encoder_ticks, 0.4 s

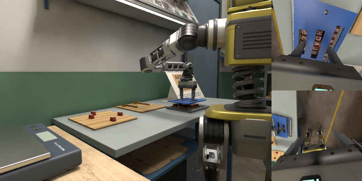R joints 107 35 -73 103 -69 112 -106, 383 -128 373, 0 0 -100, 0 -100 0, 110. L joints 53 57 -66 109 -111 89 -159, 400 257 62, -1 0 -100, 46 89 0, 73. Torso joints 482. Base. Camera -746 151 227, 92 38 -9, 38 -93 -2
3264,2445,1223,3215,1262,3328,844,110,2647,2693,1297,3292,788,3061,240,73,482,0,0,2048

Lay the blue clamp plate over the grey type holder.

3264,2445,1223,3215,1262,3328,844,110,2636,2688,1290,3281,775,3045,237,59,482,0,0,2048
